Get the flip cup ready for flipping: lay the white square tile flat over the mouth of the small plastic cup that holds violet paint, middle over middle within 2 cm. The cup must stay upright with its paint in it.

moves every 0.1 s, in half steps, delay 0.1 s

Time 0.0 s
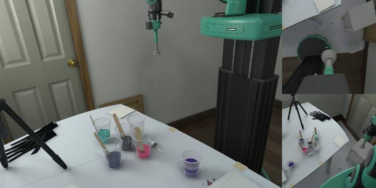C522 R515558528500600500457500590040e560427509

hold
R497500499
R494502496
R484504490
R475508486
R466512481
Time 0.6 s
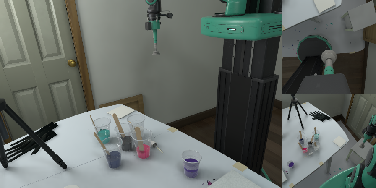C522 R513559527500600500457500590040e559428508

R457516477
R448520472
R442522469
R438526466
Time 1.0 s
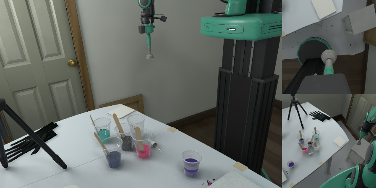C522 R504562522501600500457500590040e551432507

R437532464
R438540466
R437544464
R441548467
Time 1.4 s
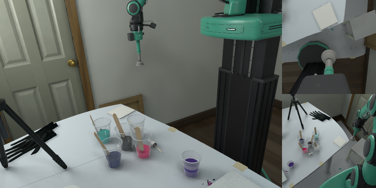C522 R490569515501600500457501590040e540440505

R444550468
R450550471
R456552475
R462550479
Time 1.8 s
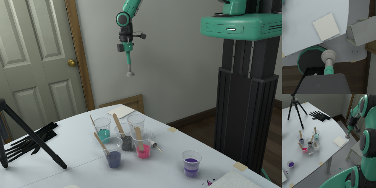C522 R477580508501600500457501590040e530452502

R468548480
R477542485
R486536489
R492524493
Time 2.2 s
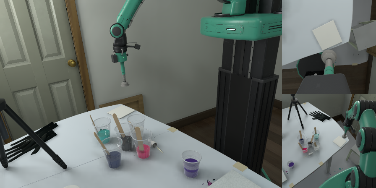C522 R470591503501600500457501590040e523464499

R496516496
R499508498
hold
R503500501
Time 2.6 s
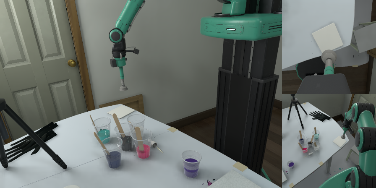C522 R468595502500600500457500591040e522468499

hold
hold
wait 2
R504498503
hold
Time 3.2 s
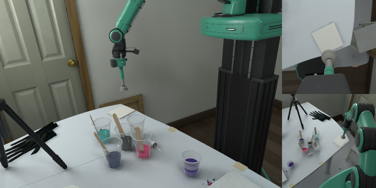C522 R468596502500600500457500590040e522468499

hold
hold
hold
R500500500
R497502499
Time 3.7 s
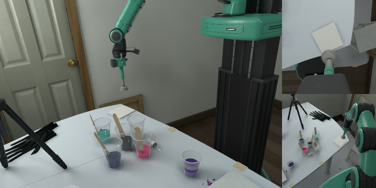C522 R469596502500600500457500590040e522468499

R494508496
R491516496
R487522493
R487526491
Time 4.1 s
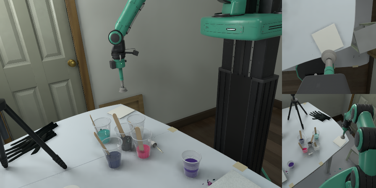C522 R467598502501600500457500590040e521471499

R487532493
R488538495
R488540495
R490542494
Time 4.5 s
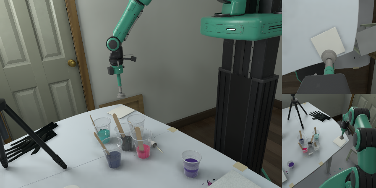C522 R464605500501600500457501590040e518479498

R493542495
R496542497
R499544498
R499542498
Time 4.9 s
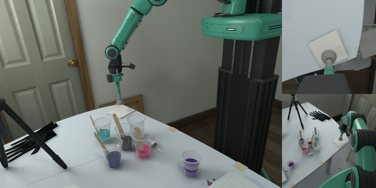C522 R462615499501600500457501590040e517489497

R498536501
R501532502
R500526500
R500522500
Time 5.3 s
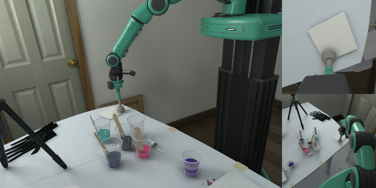C522 R462623499501600500457501590040e517498497

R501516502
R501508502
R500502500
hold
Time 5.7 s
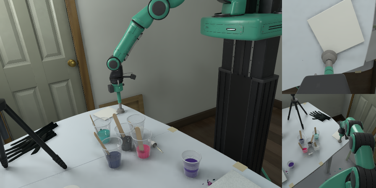C522 R462627499500600500457500590040e517502497

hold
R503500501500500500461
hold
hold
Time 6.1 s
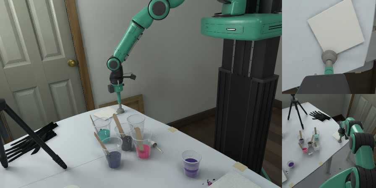C522 R461627499500600500457500590000e517502497

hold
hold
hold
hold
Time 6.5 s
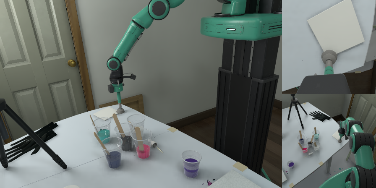C522 R461627499500600500457500590000e517502497

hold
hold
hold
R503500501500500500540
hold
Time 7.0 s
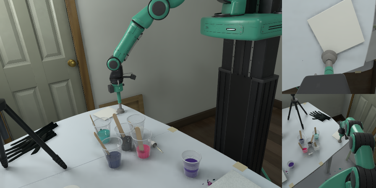C522 R462627499500600500457500590000e517502497

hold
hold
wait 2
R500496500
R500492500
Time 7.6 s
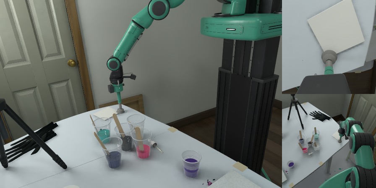C522 R462627499500600500457500590040e517502497

R500482500
R498472501
R494466501
R490464503
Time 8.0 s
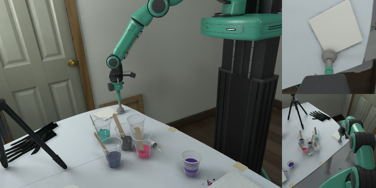C522 R461624499500600500457500590040e517498497

R483466502
R478472500
R479482499
R484490499
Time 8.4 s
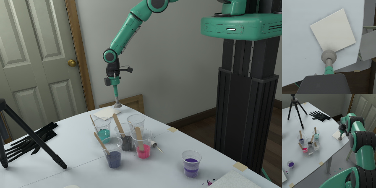C522 R458617499500600500457500590040e516495497

R491496500
hold
R501498502
hold
